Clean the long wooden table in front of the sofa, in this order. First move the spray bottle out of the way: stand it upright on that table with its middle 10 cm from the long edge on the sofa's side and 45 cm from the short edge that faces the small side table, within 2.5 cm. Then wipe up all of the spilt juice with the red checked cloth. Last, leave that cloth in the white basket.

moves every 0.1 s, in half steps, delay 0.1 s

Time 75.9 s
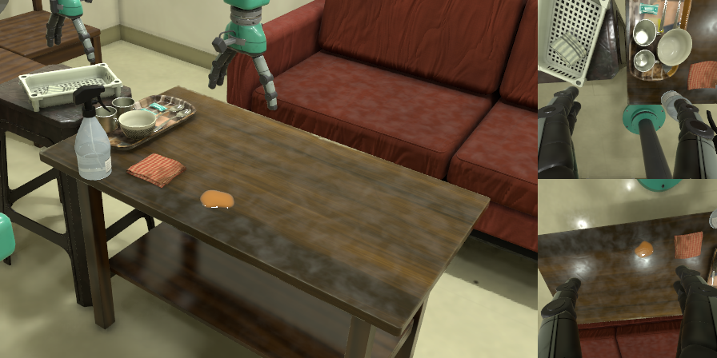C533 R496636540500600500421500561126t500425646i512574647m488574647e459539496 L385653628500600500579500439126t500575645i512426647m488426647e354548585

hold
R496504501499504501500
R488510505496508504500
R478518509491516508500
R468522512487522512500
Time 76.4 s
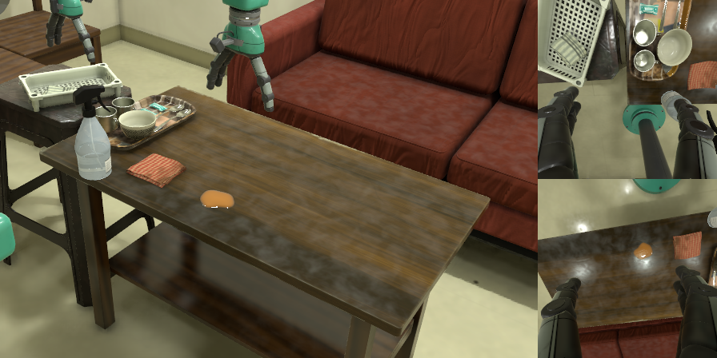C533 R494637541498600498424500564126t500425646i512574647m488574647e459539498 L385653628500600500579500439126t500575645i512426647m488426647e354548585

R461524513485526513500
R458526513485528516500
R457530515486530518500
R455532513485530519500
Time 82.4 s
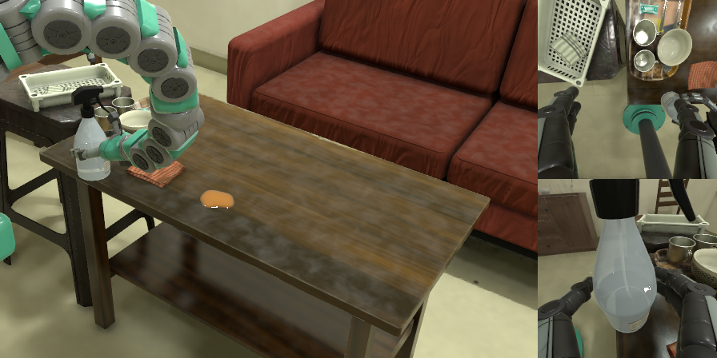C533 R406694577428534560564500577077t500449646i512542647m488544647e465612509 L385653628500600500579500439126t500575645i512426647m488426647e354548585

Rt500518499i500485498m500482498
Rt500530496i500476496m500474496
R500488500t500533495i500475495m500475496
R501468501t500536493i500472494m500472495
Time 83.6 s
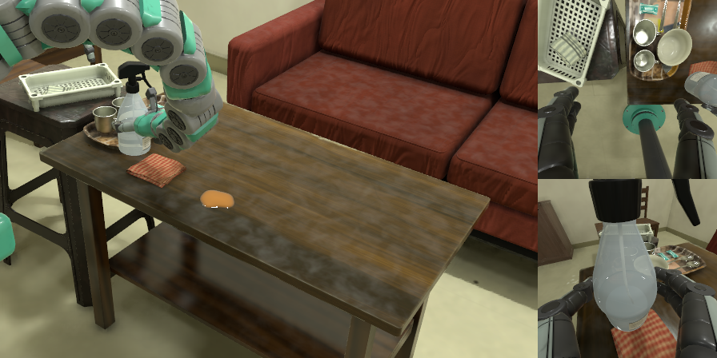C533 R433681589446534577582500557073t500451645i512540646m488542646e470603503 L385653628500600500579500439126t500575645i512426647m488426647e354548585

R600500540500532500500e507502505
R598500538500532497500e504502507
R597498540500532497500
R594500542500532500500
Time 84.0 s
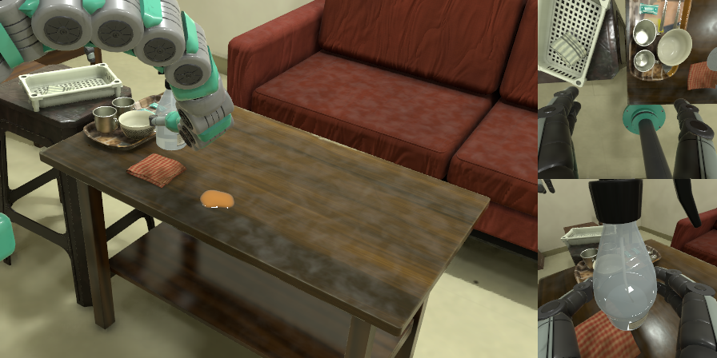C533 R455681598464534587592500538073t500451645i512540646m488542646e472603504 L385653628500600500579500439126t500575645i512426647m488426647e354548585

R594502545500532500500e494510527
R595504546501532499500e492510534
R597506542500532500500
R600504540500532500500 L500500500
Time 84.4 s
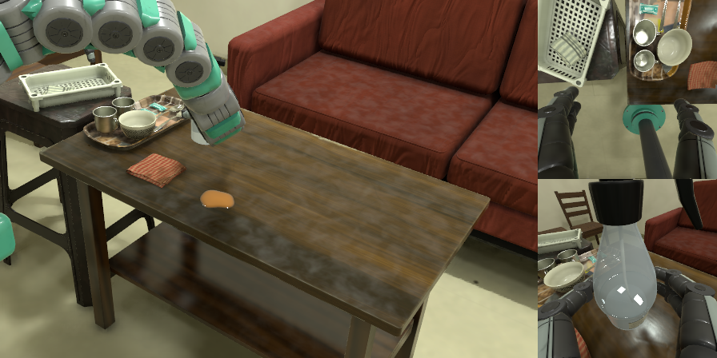C533 R475682608483534593598500518073t500451645i512540646m488542646e471605510 L385653628500600500579500439126t500575645i512426647m488426647e354548585

R604502539500534497500
R600504540500534497500 L500500500
R598506541501534499500
R595508544500534500500
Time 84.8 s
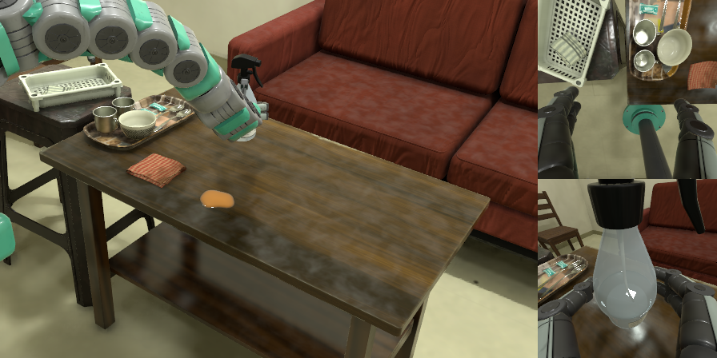C533 R498683616504534594600500496073t500451645i512540646m488542646e468610519 L385653628500600500579500439126t500575645i512426647m488426647e354548585

R592508544499532499500
R586516539500528497500
R564520529501522499500
R530530513501514499500
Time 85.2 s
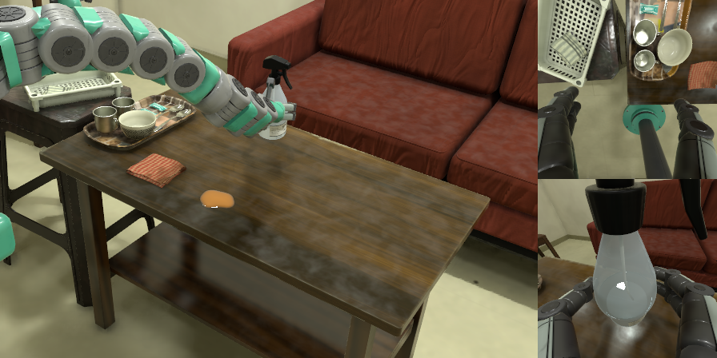C533 R517686625522535591597500476072t500451645i512539646m488542646e465619530 L385653628500600500579500439126t500575645i512426647m488426647e354548585

R507524505
hold
hold
hold
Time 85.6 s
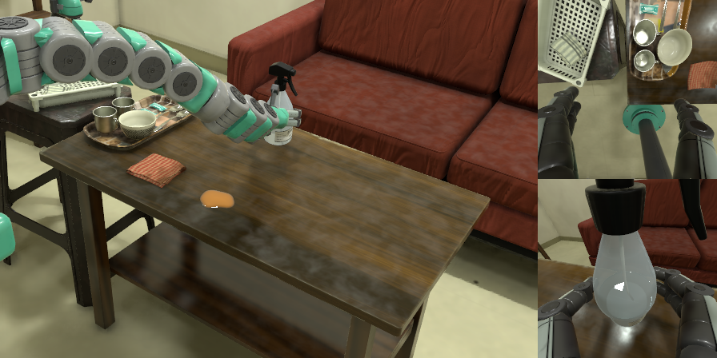C533 R519690626526534590596500472072t500451645i512539646m488542646e463626533 L385653628500600500579500439126t500575645i512426647m488426647e354548585

R500500500
R500508500
R501516501
R500516500
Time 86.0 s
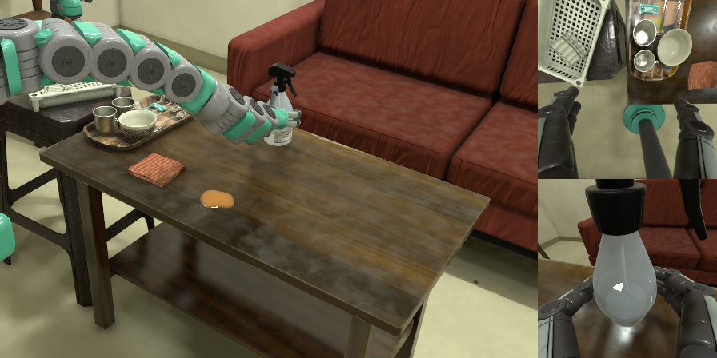C533 R519692626526534590596500472072t500451645i512539646m488542646e462626533 L385653628500600500579500439126t500575645i512426647m488426647e354548585

R501514499
R500514497
hold
hold
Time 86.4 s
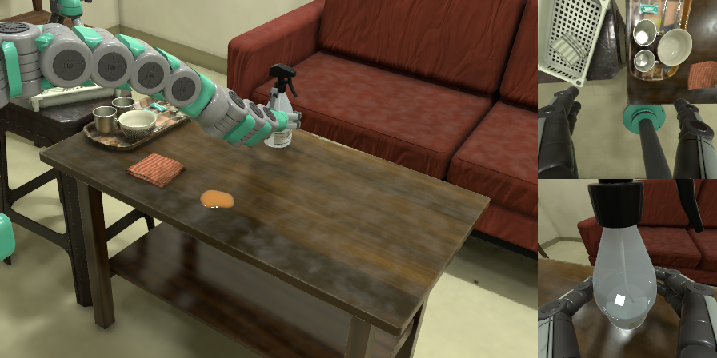C533 R519693626526533591596500472072t500451645i512539646m488542646e462629534 L385653628500600500579500439126t500575645i512426647m488426647e354548585

hold
R500498500500500500500
hold
hold
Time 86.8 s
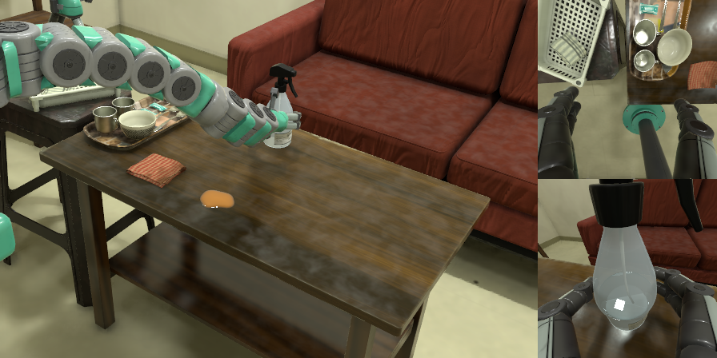C533 R519692626526534590596500472072t500451645i512539646m488542646e462629534 L385653628500600500579500439126t500575645i512426647m488426647e354548585

hold
R500498500
hold
hold
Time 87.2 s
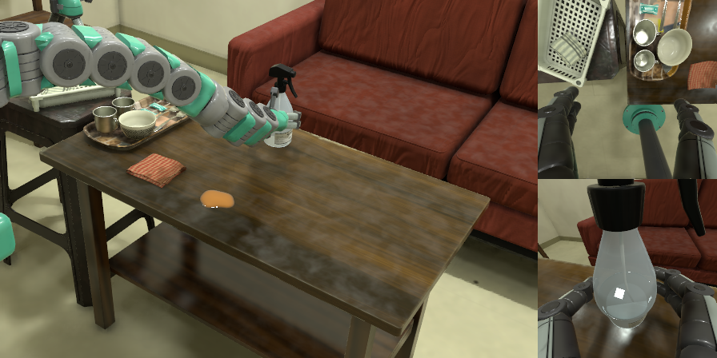C533 R519692626526534590596500472072t500451645i512539646m488542646e462629534 L385653628500600500579500439126t500575645i512426647m488426647e354548585

hold
hold
R500500500t500518499i500486498m500485499 L509504492t500494500i500506500m500506500
Rt500499500i500499500m500500501 L516508485t500489500i500511500m500511500
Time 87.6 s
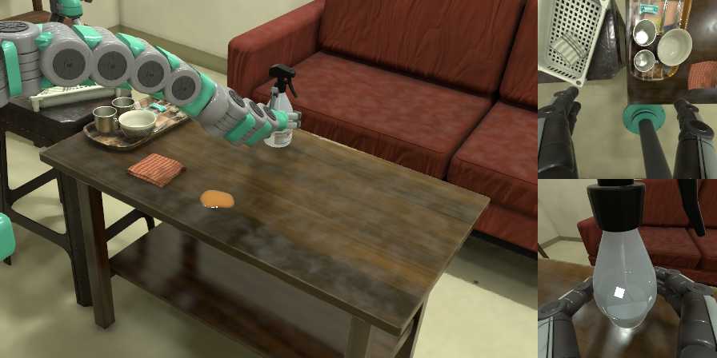C533 R519692626526534590596500472072t500451645i512539646m488542646e462628534 L385653627500600500579500439126t500575646i512426647m488426647e354548585

Ri500501500m500501500 L521508481500498500500t500489500i500512500m500512500
Rt500499500i500501500m500501500 L525508480t500490500i500511500m500511500
Rt500499500i500502500m500502500 L531510475500498500500t500493500i500511500m500511500
R499500496t500498500i500503500m500502500 L538514471500498500500t500494500i500511500m500511500
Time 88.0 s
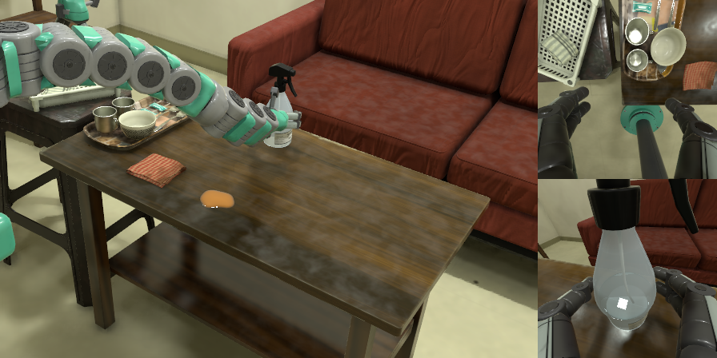C533 R519692627526534590596500472077t500449645i512541647m488544647e462629534 L390655623500600500580500440102t500561646i512441647m488441647e358549582

R495498480496500501500t500492500i500513500m500509500 L541516468500498500500t500495500i500511500m500511500
R491494463491500502500t500488500i500517500m500514500 L543518467500496500500t500494500i500511500m500511500
R485482447487500504500t500488501i500519500m500517500 L541516468t500493500i500504500m500504500
R480476435484500506500t500485500i500517500m500517500 L540514470500498500500t500491500i500505500m500505500
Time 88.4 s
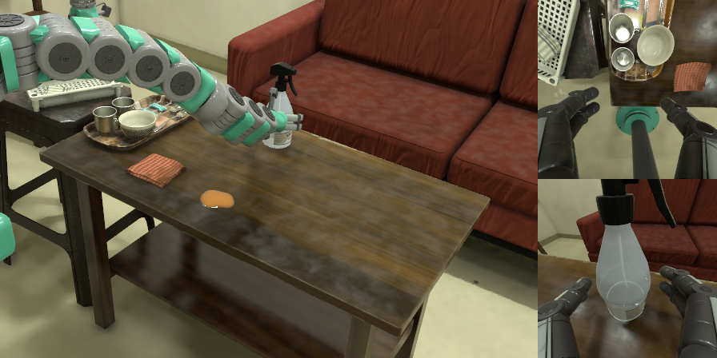C533 R518691621526537589596500472099t500439645i512555647m488555647e462624531 L399659616499600500581501442082t500554646i512455647m488455647e365551578

R478468434484500506500i500515500m500515500 L538514471t500491500i500504500m500504500
R481468431481500506500t500494500i500511499m500510499 L538516471500498497500t500502500i500501500m500501500
R488464430481500506500t500496500m500505500 L541516468500496497500t500493499i500509499m500509499
R500462422484504506500t500498500 L544518466500496500500t500499500i500502500m500502500
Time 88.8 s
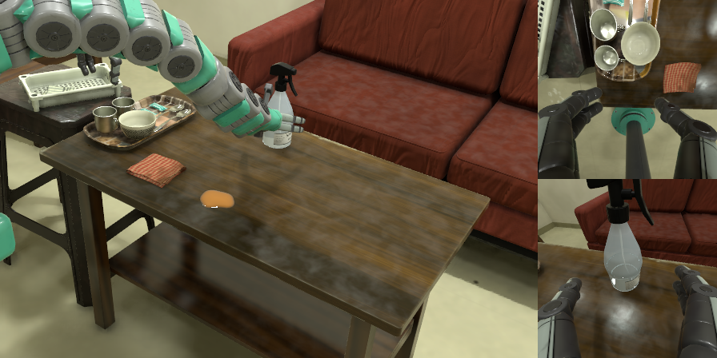C533 R514685606526548584595500470126t500426646i512573647m488573647e466607519 L407662610500600500582500443073t500548646i512458647m488458647e371554574

R518464415484510506500e539426420 L547520463t500496500
R533472411484516506500e540436427 L549518465500498500500t500498500
R546476405485518508500e535446431 L549518465
R553474407487518506500e529452431 L547520466501496499500i500499500m500499500
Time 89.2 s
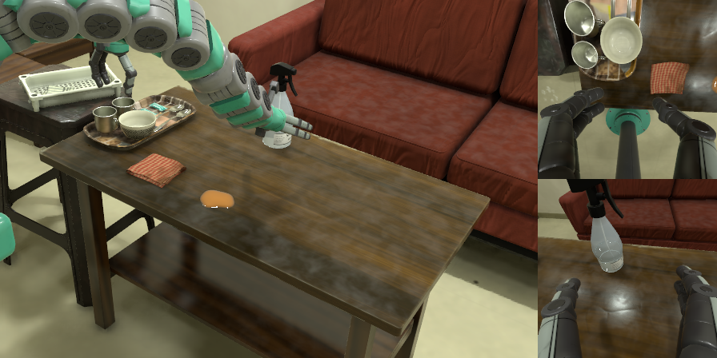C533 R519679587532557575592500461126t500425646i512574646m488574647e471593502 L417666602499600500583501445066t500543646i512460647m488460647e379557569

R555478405487520506500e526456436 L547524466
R548478406488522508500e519462437 L544526469
R546480405488522508500 L541530471499498499500
R548482404488522508500 L540534473
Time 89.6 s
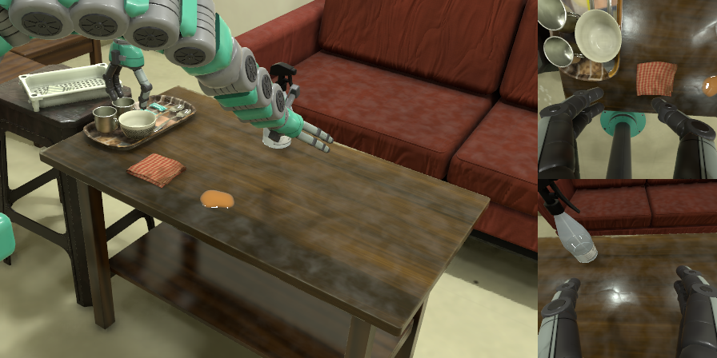C533 R530675567540564565585500447126t500425646i512574646m488574647e476586487 L427671595499600500584501446066t500542646i512459647m488459647e386563565

R549478405488522508500 L537540472500498500500
R549480402488522508500 L534542475
R551480401488522508500 L534542481
R550480399490522509500e529442469 L531544483
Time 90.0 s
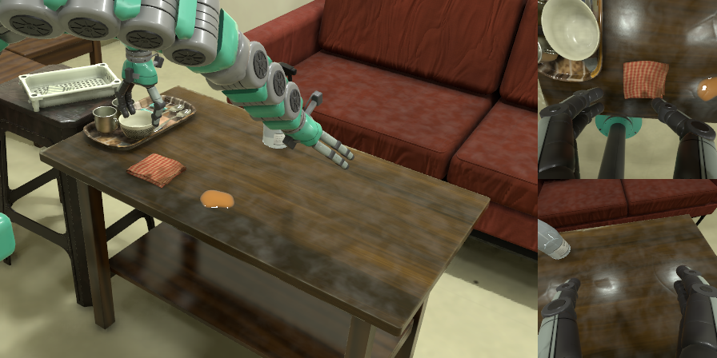C533 R540671546546571553575500434126t500425646i512574646m488574647e478580474 L435680590499600500585501447066t500542646i512459647m488459647e393571562

R548480404490522509500e530438479 L524544482
R543486410490520509500e521454481 L518542484
R540486419492520509500e510476475 L516536485500498497500
R540484422492520509500 L513530488
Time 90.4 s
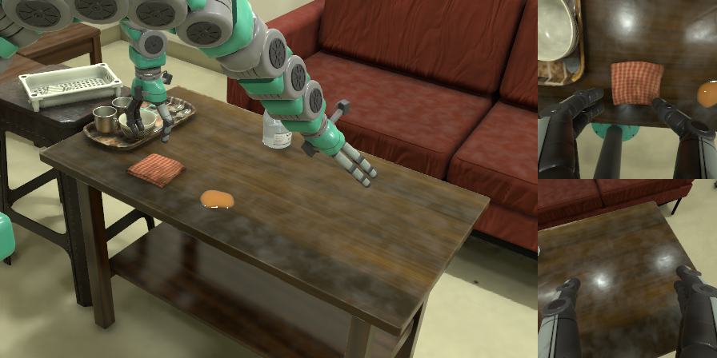C533 R551667526549577540564500423126t500425646i512574646m488574647e483569468 L440689586499600500585501447066t500542646i512459647m488459647e397579561

R537484427492518509500 L512526492
R531484445495514507500 L509524495
R521488463496510504500 L506520495
R511494485 L503512495
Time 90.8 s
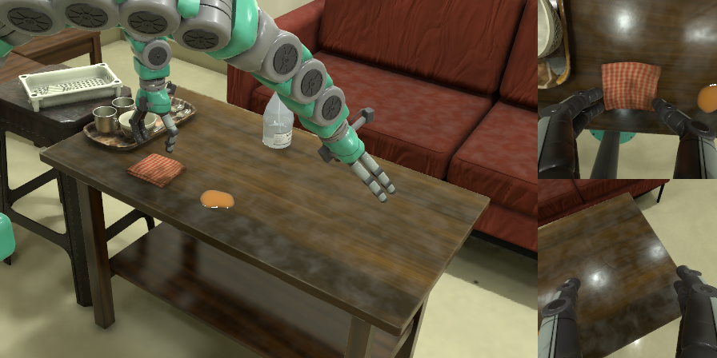C533 R557664512548581532555501416126t500425646i512574646m488574647e483568460 L443694585500600500585500448066t500542646i512459647m488459647e400584561

hold
R501500499
R501500499500502500500
hold
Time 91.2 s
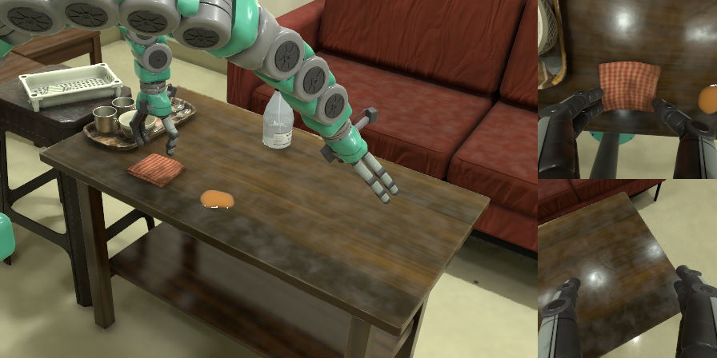C533 R558664510549582531554500416126t500425646i512574646m488574647e483568461 L443695584500600500585500448066t500542646i512459647m488459647e400585561

hold
L501518499500496500500
L502538496500492500500
L503550495500490500500
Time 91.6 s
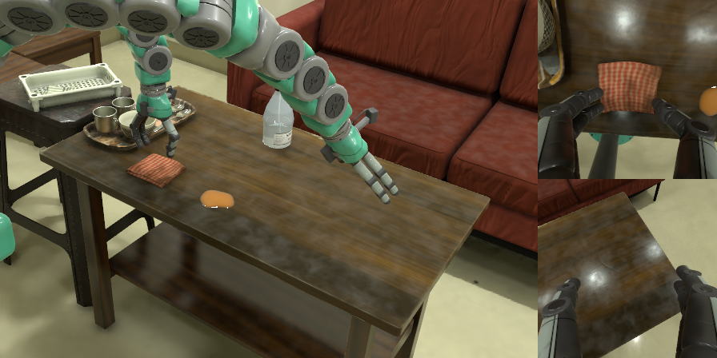C533 R558664510549582530553500415126t500425646i512574646m488574647e483568461 L443698584500600500586500449066t500542646i512459647m488459647e400586561

L504552496501490499500
L504544499501492499500
L504532499
L501516499
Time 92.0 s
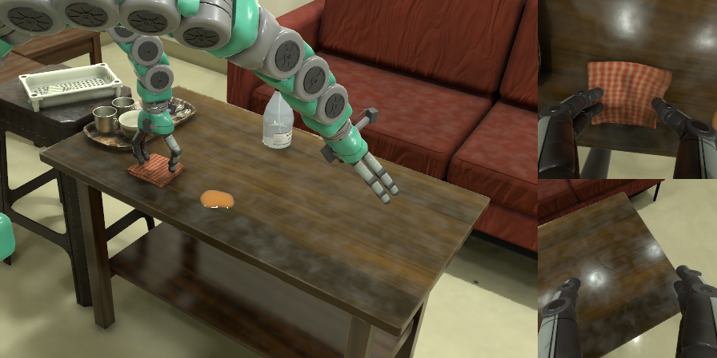C533 R558664510549582530553500415126t500425646i512574646m488574647e483568461 L444708583500600500589500455066t500542646i512459647m488459647e402595562

hold
L500504500
hold
Lt500497500i500503500m500503500
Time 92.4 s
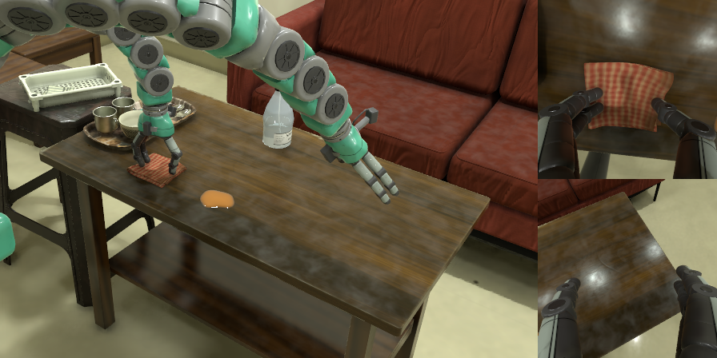C533 R558664510549582530553500415126t500425646i512574646m488574647e483568461 L444709583500600500589500455066t500542646i512459647m488459647e402596562

Lt500495500i500505500m500505500
hold
Lt500495500i500505500m500505500
Lt500495500i500505500m500505500
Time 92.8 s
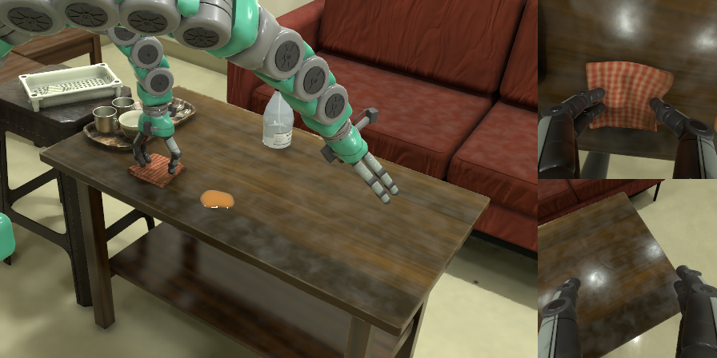C533 R558664510549582530553500415126t500425646i512574646m488574647e483568461 L444709583500600500589500455059t500539646i512462647m488462647e402596561

Lt500495500i500505500m500505500
L500506500t500495500i500505500m500505500
Lt500495500i500505500m500505500
L497504500t500495500i500505500m500505500
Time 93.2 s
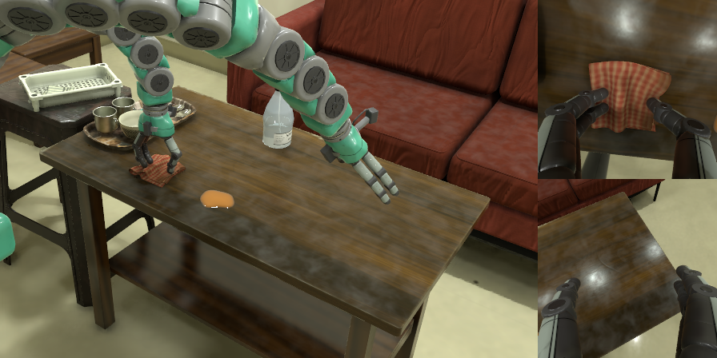C533 R558664510549582530553500415126t500425646i512574646m488574647e483568461 L444709583500600500589500455051t500535646i512467647m488467647e402596562

Lt500495500i500505500m500505500
Lt500495500i500505500m500505500
Lt500495500i500505500m500505500
Lt500495500i500505500m500505500
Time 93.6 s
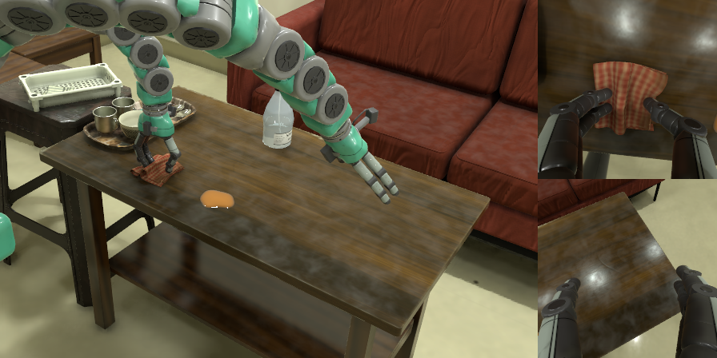C533 R558664510549582530553500415126t500425646i512574646m488574647e483568461 L444709583501600500589499455041t500530646i512472647m488472647e402596562

Lt500495500i500505500m500505500
Lt500495500i500505500m500505500
Lt500495500i500505500m500505500
Lt500495500i500505500m500505500
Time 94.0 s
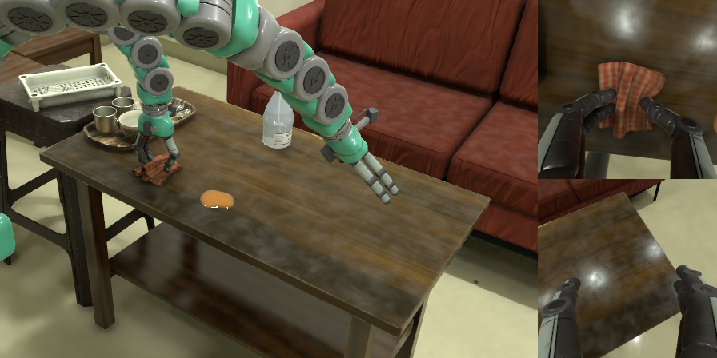C533 R558664510549582530553500415126t500425646i512574646m488574647e483568461 L444709583501600500589499455030t500525645i512478647m488478646e402596562

Lt500495500i500505500m500505500
Lt500495500i500505500m500505500
Lt500495500i500505500m500505500
Lt500495500i500505500m500505500
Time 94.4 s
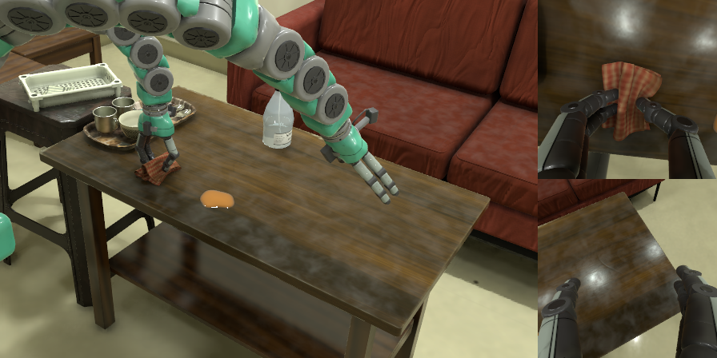C533 R558664510549582530553500415126t500425646i512574646m488574647e483568461 L444709583501600500589499455019t500520645i512483647m488483646e402596562

Lt500495500i500505500m500505500
L499506499t500496500i500505500m500505500
Lt500496500i500505500m500505500
Lt500496500i500505500m500505500
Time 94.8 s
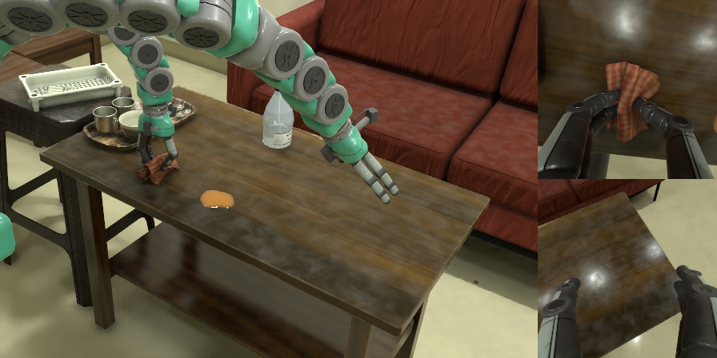C533 R558664510549582530553500415126t500425646i512574646m488574647e483568461 L444709583501600500589499455010t500515645i512488647m488488647e402596562

Lt500501500i500506500m500505500
L497504500t500501500i500506500m500505500
Li500507500m500506500
Li500507499m500506499
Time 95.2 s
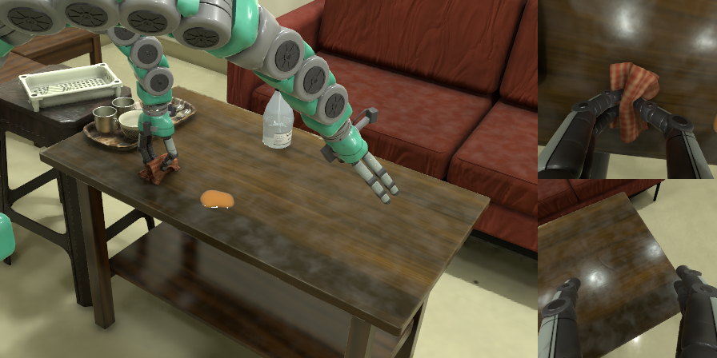C533 R558664510549582530553500415126t500425646i512574646m488574647e483568461 L444709583501600500589500455006t500516645i512493648m488492647e402596561

Li500507499m500506499
L500506500t500494498i500506497m500505498
Lt500482492i500514492m500513493
Lt500472485i500522487m500521488
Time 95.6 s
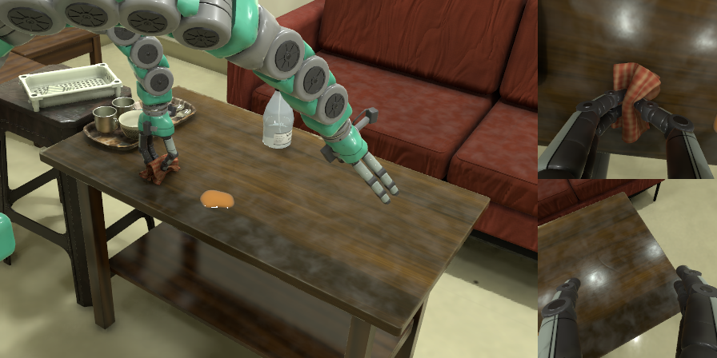C533 R558664510549582530553500415126t500425646i512574646m488574647e483568461 L444709583500600500589500455003t500516645i512496647m488496647e402596562

Lt500470484i500524486m500523487
L500504497500502500500t500471484
L510504491503508500500
L524502482506514497500
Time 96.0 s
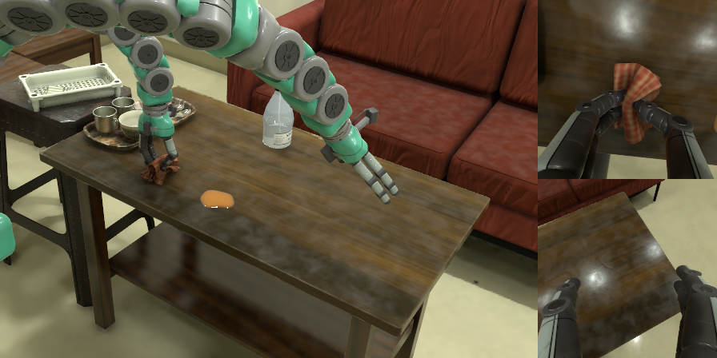C533 R558664510549582530553500415126t500425646i512574646m488574647e483568461 L444709583501600500589500455001t500514645i512496647m488497646e402596561

L537502470509522495500
L547504463509530492500
L552504459510534491500
L555504459511536488500
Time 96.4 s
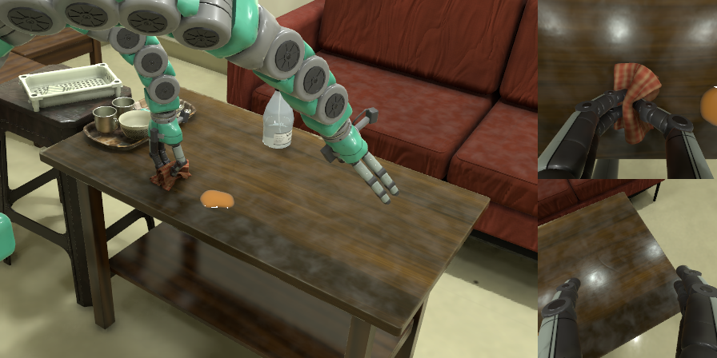C533 R558664510549582530553500415126t500425646i512574646m488574647e483568461 L453709576505600506579500439001t500514645i512496647m488497646e405596555

L556502461509536486500
L556502461508536485500
L557502462505534485500
L559502461504530486500
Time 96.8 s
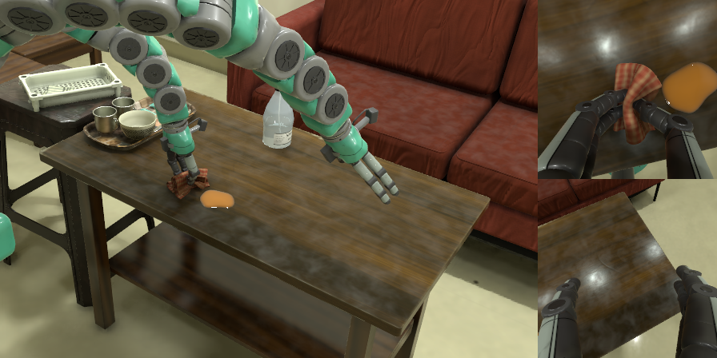C533 R558664510549582530553500415126t500425646i512574646m488574647e483568461 L465708568517598510561498420000t500514645i512496647m488497646e408598547

L551500458501522489500
L541498453500514492500
L535500452
L535502452
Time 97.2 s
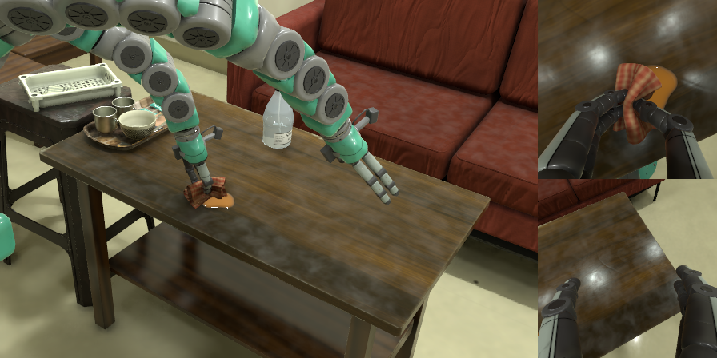C533 R558664510549582530553500415126t500425646i512574646m488574647e483568461 L476708559524597508549495413000t500514645i512496647m488497646e410600543

L536504457
L539502465
L544502474
L545500484
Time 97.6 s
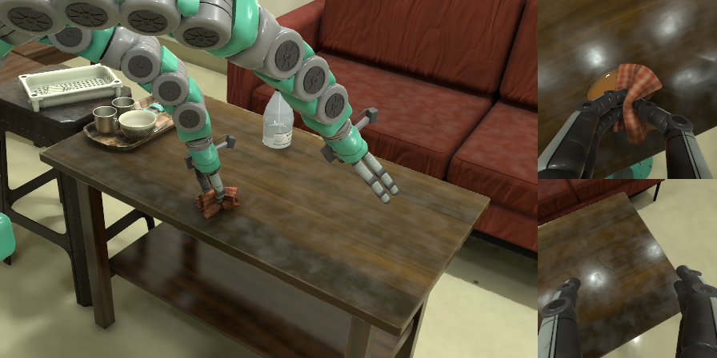C533 R558664510549582530553500415126t500425646i512574646m488574647e483568461 L483708550524597508549495413000t500514645i512496647m488497646e415604537

L547502496
L542504508
L525502528
L506504543
